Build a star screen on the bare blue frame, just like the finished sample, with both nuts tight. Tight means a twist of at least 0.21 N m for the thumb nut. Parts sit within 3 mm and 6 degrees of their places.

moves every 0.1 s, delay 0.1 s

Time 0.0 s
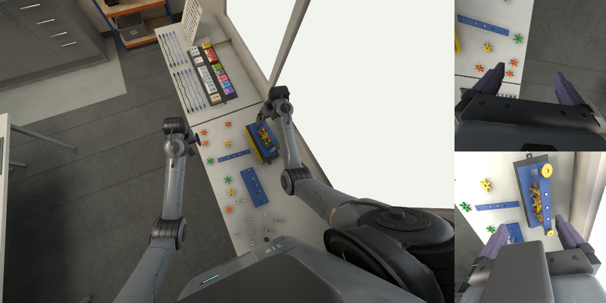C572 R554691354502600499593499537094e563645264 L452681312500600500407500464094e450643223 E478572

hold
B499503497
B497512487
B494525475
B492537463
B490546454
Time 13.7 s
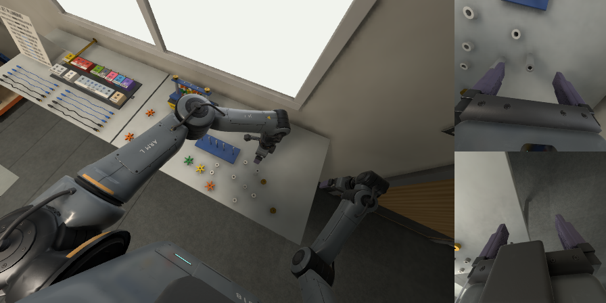C569 R630688275500600498589499454094e567642210 L546686321500600500546500589094e481585309 E528569

L499502500500500500460
L499501500500500500462
L500501500
hold
hold
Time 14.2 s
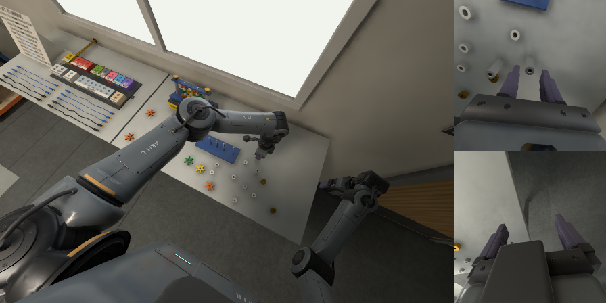C569 R630688275500600498589499454094e567642210 L546687321500600500546500589038e481585309 E528569

hold
L500505499
L500512499
R500500500 L501520499
L501525500
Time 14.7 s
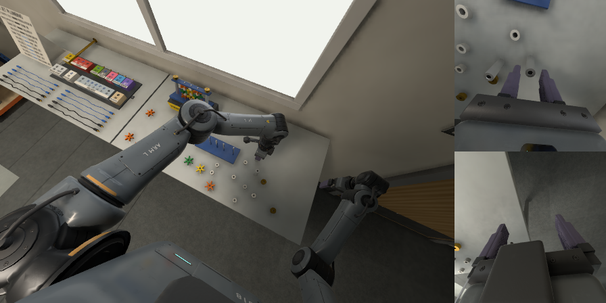C569 R630688275500600498589499454094e567642210 L546691321500600500546500589038e482587308 E528569

L501527500
L500525500500500500487
L500518499
L500512500
L500506501
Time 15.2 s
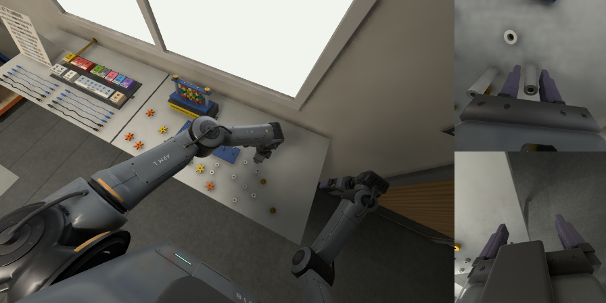C569 R630688275500600498589499454094e568642210 L546703321500600500546500589031e486595301 E528569

hold
hold
L500500500500500500490
hold
hold
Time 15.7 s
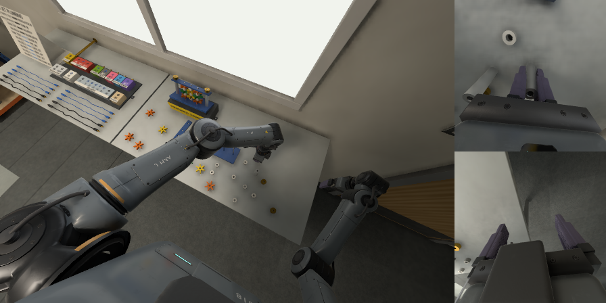C569 R630688275500600498589499454094e568642210 L546704321500600500546500589019e487596300 E528569

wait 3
L500493500
L499485500
L494474502
L489465503e479475526
L481461505
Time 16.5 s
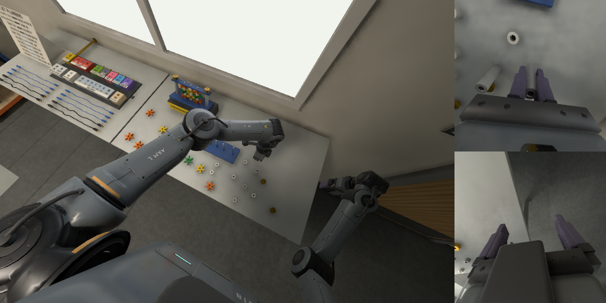C569 R630688275500600498589499454094e567642210 L545696321500600500546500589019e483592305 E528569

L473462505
L466465506
L462468508
L459473509
L459478510e458483515
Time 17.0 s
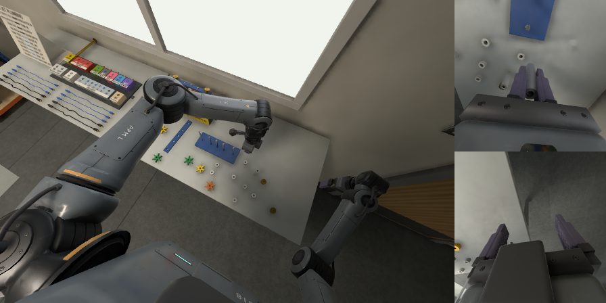C569 R630688275500600498589499454094e567642210 L526675326500600500546499589019e458577322 E528569

L462486508e462488510
L468494506e470493506
L481501504
L493506502
hold
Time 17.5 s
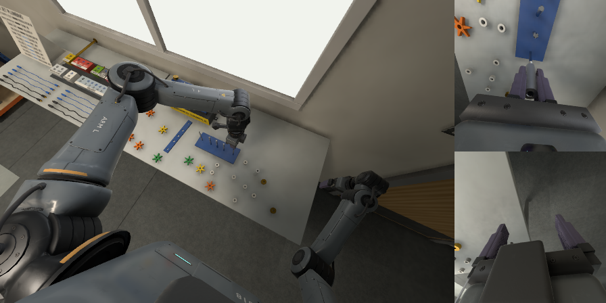C569 R630688275500600498589499454094e568642210 L512672329500600500546500589019e445574325 E528569

hold
L500500500
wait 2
L500502500
L501504501
L501504500
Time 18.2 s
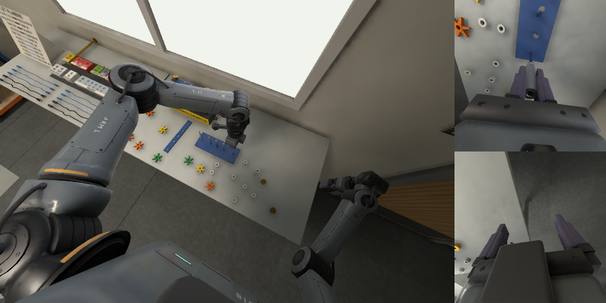C569 R630688275500600498589499454094e567642210 L512673329500600500546500589019e445574325 E528569

L501504500
L500504500
L500504500
hold
hold
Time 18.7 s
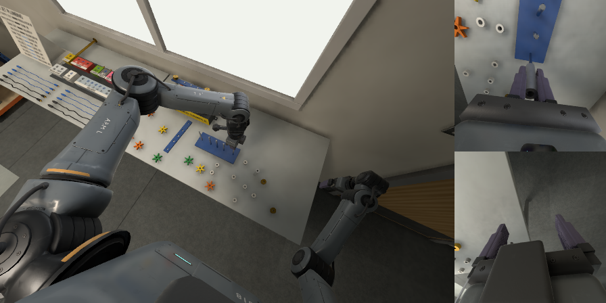C569 R630688275500600498589499454094e567642210 L512676329500600500546500589019e446576325 E528569

hold
L500507500
L500516500
L500524500501500500500
L500528499
L500531499
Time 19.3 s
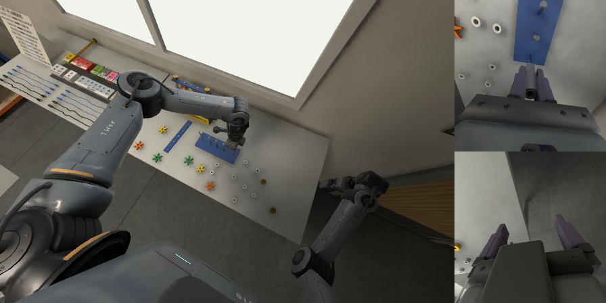C569 R630688275500600498589499454094e568642210 L512682329500600500546500589019e447579324 E528569

L501531500
L501529500
L501525499500500499500
L501517499
L500509500500500500515
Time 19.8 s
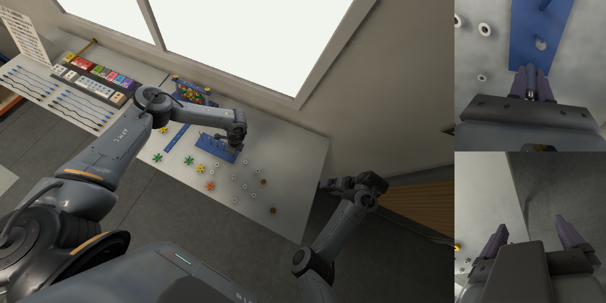C569 R630688275500600498589499454094e568642210 L512698329500600500546499589019e450589321 E528569

L500504500500500500513
hold
hold
hold
hold
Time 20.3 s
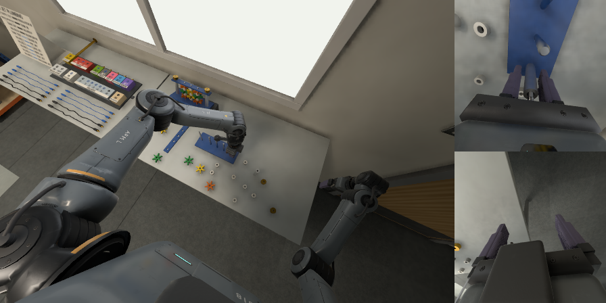C569 R630688275500600498589499454094e567642210 L512701329500600500546499589033e451591321 E528569

hold
hold
L501493500e501493502
L501484500500500500505
L501473500
L502465498
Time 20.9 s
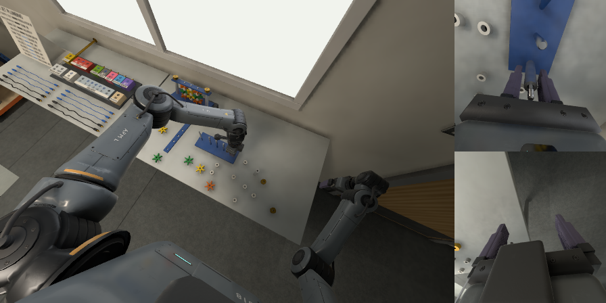C569 R630688275500600498589499454094e567642210 L512696329500600501546499589032e450588322 E528569

L506459493
L512459487
L520467480
L527480474e524490497
L532497471
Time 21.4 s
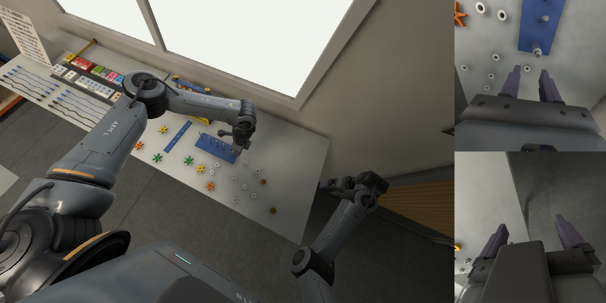C569 R630688275500600498589499454094e568642210 L519676322501600501546499589037e450578324 E528569

L535509470
L535517469
L533520470
L528520474
L521516480
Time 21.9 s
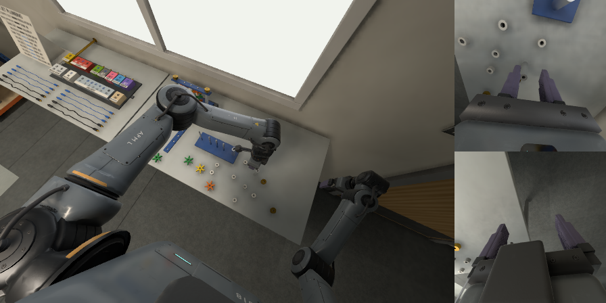C569 R630688275500600498589499454094e568642210 L537682305500600500546500589037e469583317 E528569

L513511489
L506508495
L502504499
hold
hold
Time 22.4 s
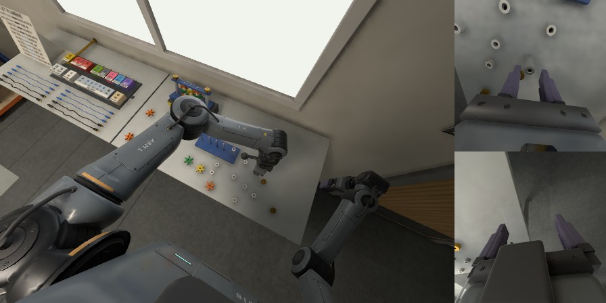C569 R630688275500600498589499454094e568642210 L542687301500600500546499589037e477587312 E528569

L501506499
L501513499
L500520499
L500524500e505510493
L499527501
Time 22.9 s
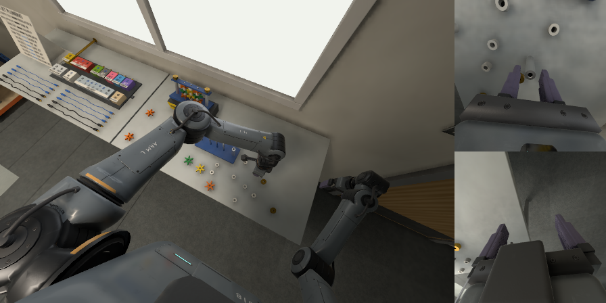C569 R630688275500600498589499454094e567642210 L543694300500600500546500589037e478590310 E528569

L499526500500500500488
L499519500
L499511501
L500505501
hold
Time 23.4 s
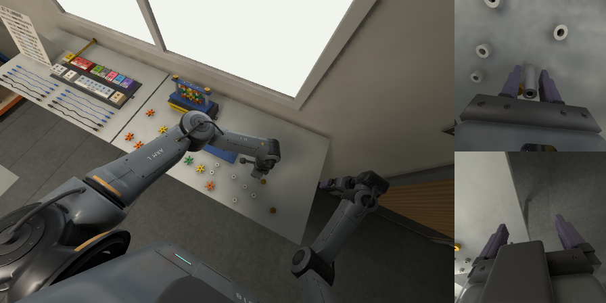C569 R630688275500600498589499454094e568642210 L542704301500600500546500589029e480596306 E528569

hold
L500500500500500500489
hold
hold
hold
L500493500
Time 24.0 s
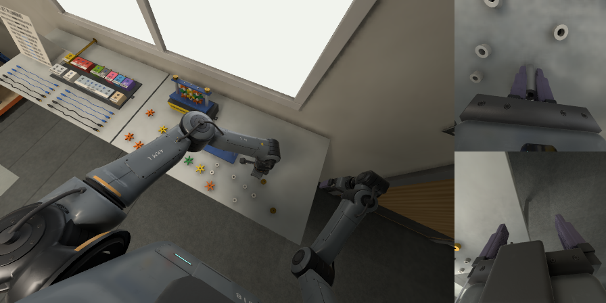C569 R630688275500600498589499454094e567642210 L542704301500600500546500589018e480596306 E528569

L499483500
L496470503
L490460507
L481456513e475471523
L473458519
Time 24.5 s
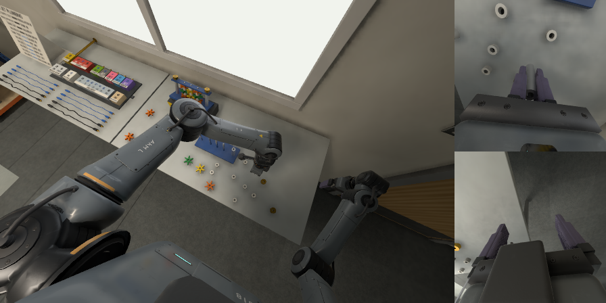C569 R630688275500600498589499454094e567642210 L539690302501600501546499589018e475590312 E528569

L466464524
L460472526
L456479527
L455485528
L455489529e455486509
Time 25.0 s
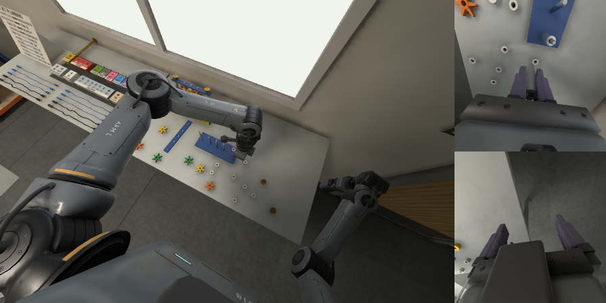C569 R630688275500600498589499454094e567642210 L518673316500600501546499589018e454577323 E528569

L455493530e457487506
L455495531
L453497531
L454498532
L455500531
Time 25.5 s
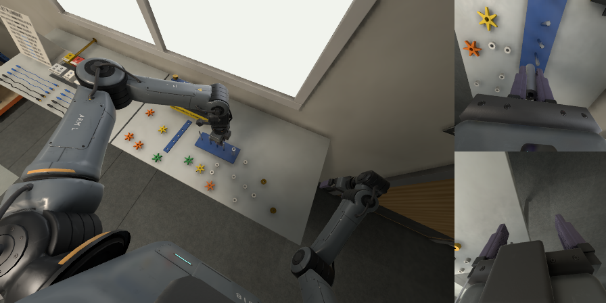C569 R630687275500600498589499454094e567642210 L493670333500600500546500589018e429571326 E528569

L456501530e466494494
L456502529e470495494
L460503527e475496494
L466504522
L479504515
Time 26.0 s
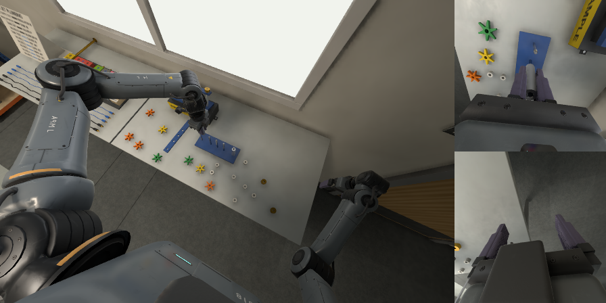C569 R630688275500600498589499454094e567642210 L470671349500600500546500589018e411569323 E528569

L489506507
L496503503
hold
hold
hold
hold
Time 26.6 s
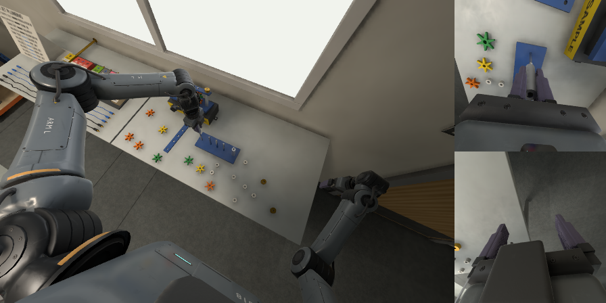C569 R630688275500600498589499454094e567642210 L465673352500600500546500589018e407570322 E528569

hold
L500500501
L500502501
L500503500
L499504500
L499504501
L500503501
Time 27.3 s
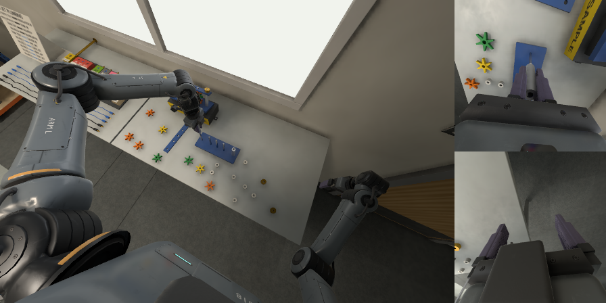C569 R630688275500600498589499454094e567642210 L465674353500600500546500589018e408571322 E528569

L501503500
hold
hold
hold
L499507500
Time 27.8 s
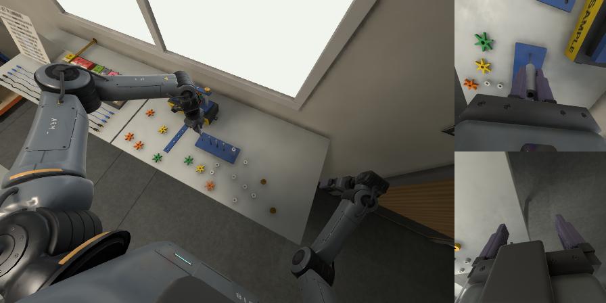C569 R630688275500600498589499454094e567642210 L465675353500600500546500589018e408571322 E528569

L499516500
L500524500
L501528500
L501531500
L501531500
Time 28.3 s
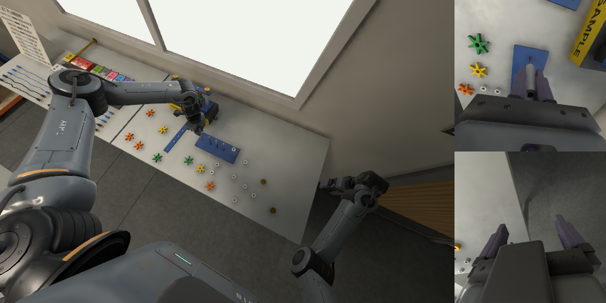C569 R630688275500600498589499454094e568642210 L465685353500600500546500589018e411576322 E528569

L501528500
L501524500
L501517500e505506499
L501509499500500500515e504502500
L501504499500500500514e500501499
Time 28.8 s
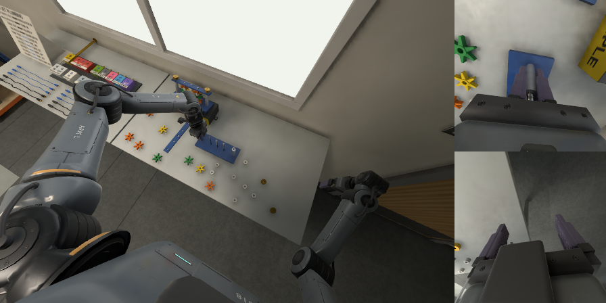C569 R630688275500600498589499454094e568642210 L465699353500600500546500589018e416584322 E528569

hold
hold
hold
L499499501
hold
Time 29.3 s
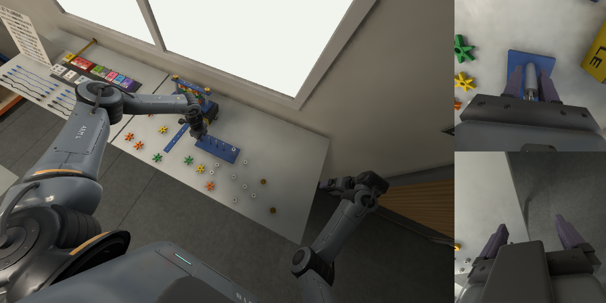C569 R630688275500600498589499454094e567642210 L466700353500600500546500589032e416584322 E528569

hold
hold
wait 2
L499494500
L499485501500500500507
L499473501
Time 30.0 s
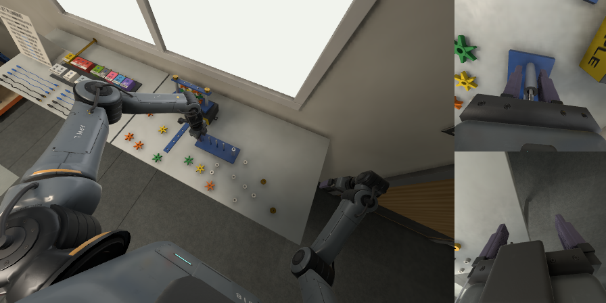C569 R630688275500600498589499454094e567642210 L465698353500600500546500589032e416584322 E528569

L499464500
L501457498e485476499
L504454493e487475499
L510462482e491481499
L516475470e497490500
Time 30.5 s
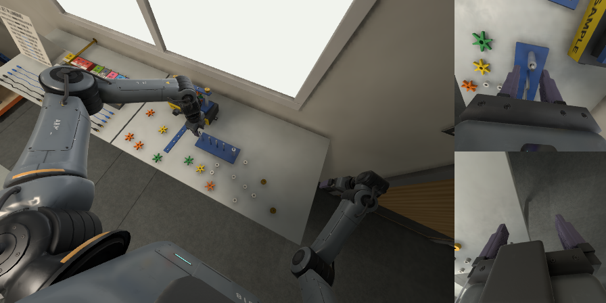C569 R630688275500600498589499454094e568642210 L466677351501600501546499589039e409573322 E528569

L521491461e503498501
L525502459e511505503
L527511458e519508505
L526517459
L524524463
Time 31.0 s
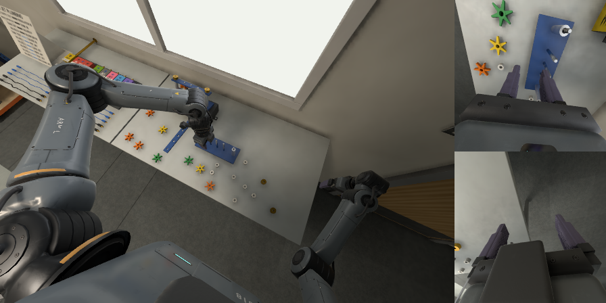C569 R630688275500600498589499454094e568642210 L479675329500600501546499589039e412572323 E528569

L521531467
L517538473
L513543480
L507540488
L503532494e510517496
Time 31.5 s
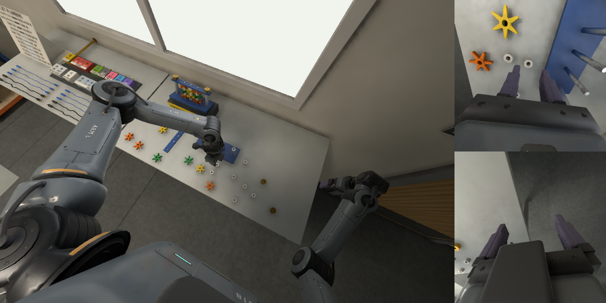C569 R630688275500600498589499454094e568642210 L489697314500600500546500589039e427588323 E528569

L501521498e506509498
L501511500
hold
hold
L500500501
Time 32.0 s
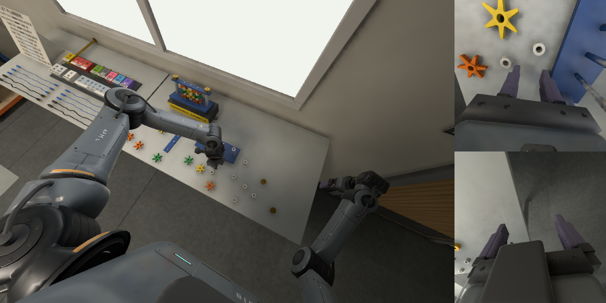C569 R630688275500600498589499454094e567642210 L489703313500600500546500589039e429590322 E528569

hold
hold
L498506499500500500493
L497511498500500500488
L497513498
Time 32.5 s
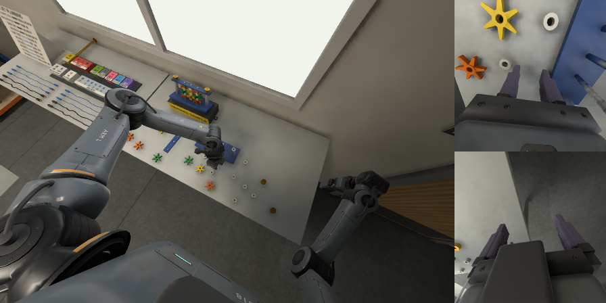C569 R630688275500600498589499454094e567642210 L488705313500600500546500589039e429591322 E528569

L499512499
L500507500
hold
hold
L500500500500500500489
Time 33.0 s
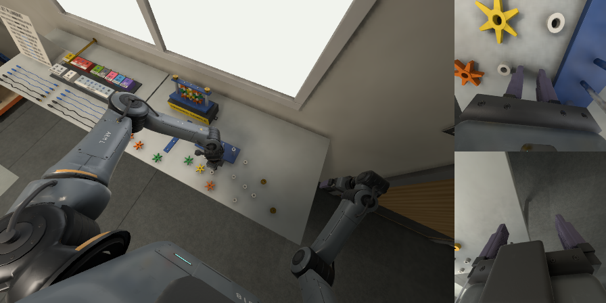C569 R630688275500600498589499454094e567642210 L488709313500600500546500589027e429594321 E528569

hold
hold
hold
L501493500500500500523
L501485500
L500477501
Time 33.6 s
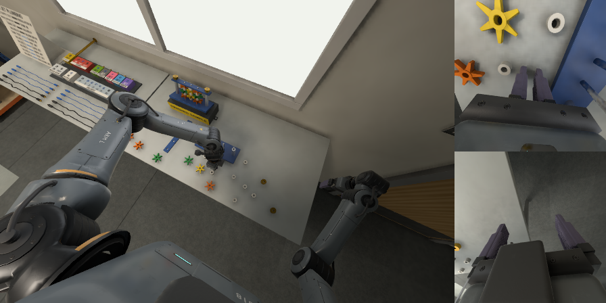C569 R630688275500600498589499454094e567642210 L488708313500600500546500589016e429593321 E528569

L499473500
L499478500
L500487500500500500500
L500494500
hold
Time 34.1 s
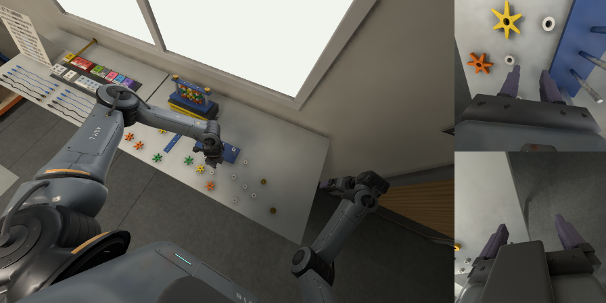C569 R630688275500600498589499454094e568642210 L488696313500600500546499589039e426588323 E528569

hold
hold
L500495500e500495501
L500487501e498488503
L500476501
L500468500
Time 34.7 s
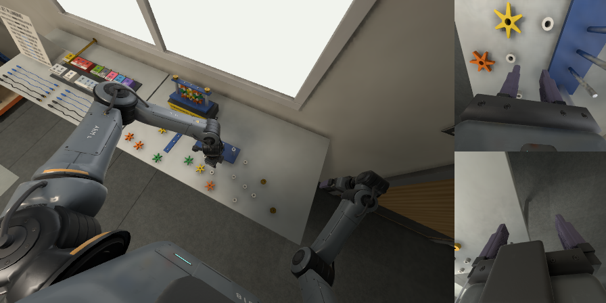C569 R630688275500600498589499454094e567642210 L488694313500600500546499589039e425585324 E528569

L500466500
L499470500
L499479500
L499488501
L500495500
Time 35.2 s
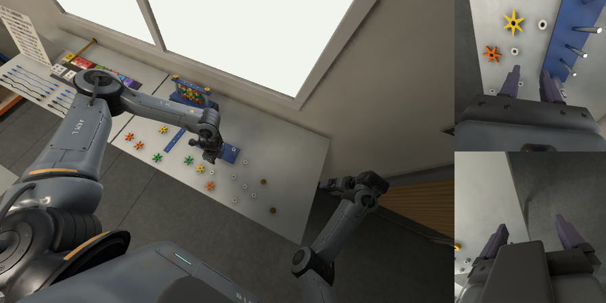C569 R630688275500600498589499454094e567642210 L487678313501600501546499589039e422577325 E528569

hold
L500500500
hold
L499501501
L497504503
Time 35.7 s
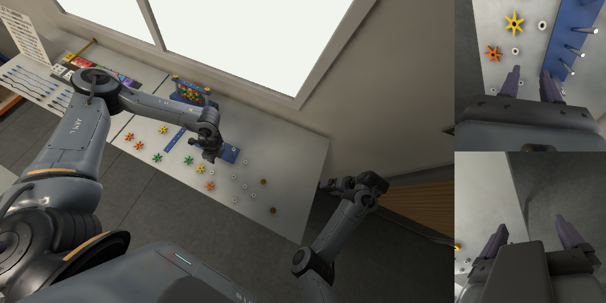C569 R630688275500600498589499454094e567642210 L487676313500600500546500589039e422576325 E528569

L493510506
L487519510
L483528513
L483536513e492513496
L486541512e498516496
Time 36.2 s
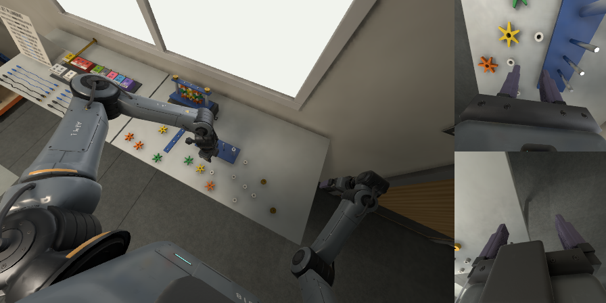C569 R630688275500600498589499454094e567642210 L481686318500600500546500589039e418580324 E528569

L491537509e500517496
L495530504e503514497
L498519501
L499510500
hold
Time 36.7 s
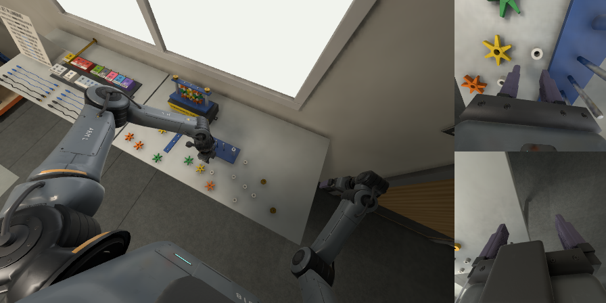C569 R630688275500600498589499454094e567642210 L478703321500600500546500589039e419588322 E528569

L500501500
hold
hold
L497495502
L493489505500500500493
L488484510
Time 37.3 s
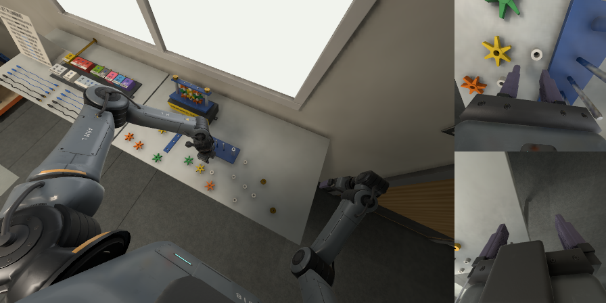C569 R630688275500600498589499454094e567642210 L477702322500600500546500589039e418588322 E528569

L486483512
L488490509
L492498505
L496502502
hold
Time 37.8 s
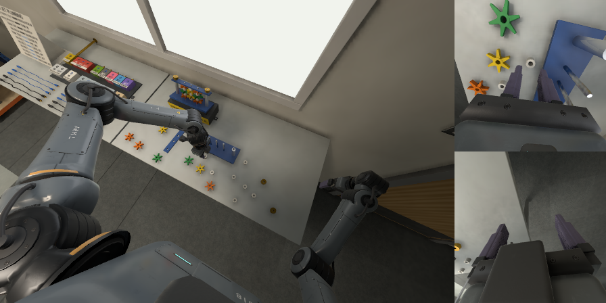C569 R630688275500600498589499454094e567642210 L471697326500600500546499589032e411583321 E528569

L500500500
hold
L500501500
L500506500
L500513500
L501521500
L501525500500500500495
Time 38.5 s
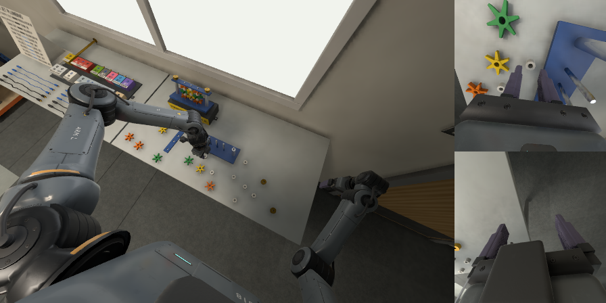C569 R630688275500600498589499454094e568642210 L471701327500600500546500589032e413587321 E528569

L500521501
L499514501
L499507500500500500505
Le502498501
hold
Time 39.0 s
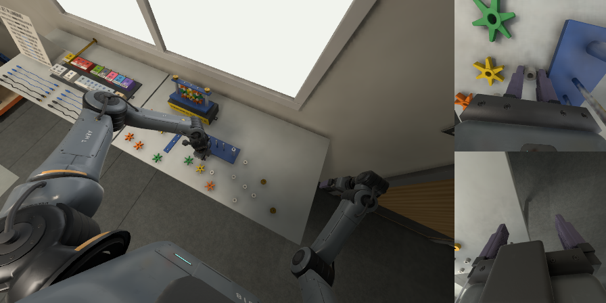C569 R630688275500600498589499454094e568642210 L471709326500600500546500589027e415591320 E528569

L500500501501500500489
hold
hold
hold
hold
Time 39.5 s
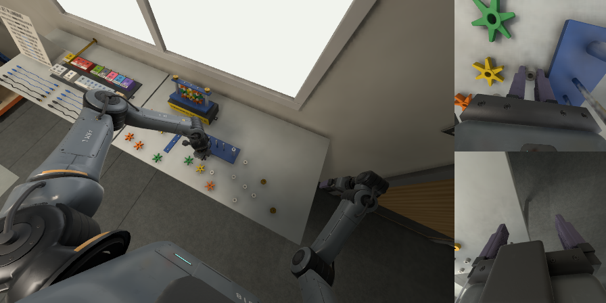C569 R630688275500600498589499454094e567642210 L471709327500600501546499589021e416590321 E528569

hold
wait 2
L501493500
L501485500499500500500
L502472502
L505460504
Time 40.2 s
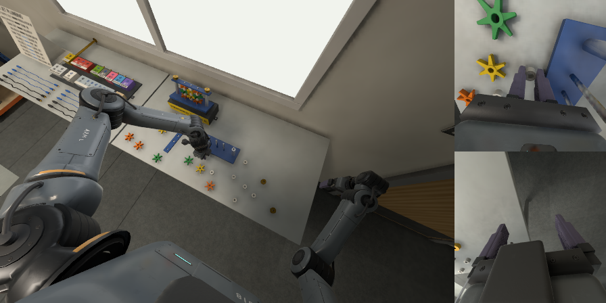C569 R630688275500600498589499454094e567642210 L471703327500600500546500589021e413587321 E528569

L510454507500500500500
L516455512e504476506
L524461518
L529468523
L528482523
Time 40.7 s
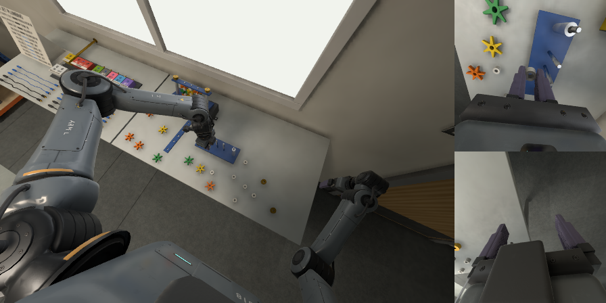C569 R630688275500600498589499454094e568642210 L480682333501600500546499589021e415577323 E528569

L524494520
L514503512
L505507505
hold
L500502500
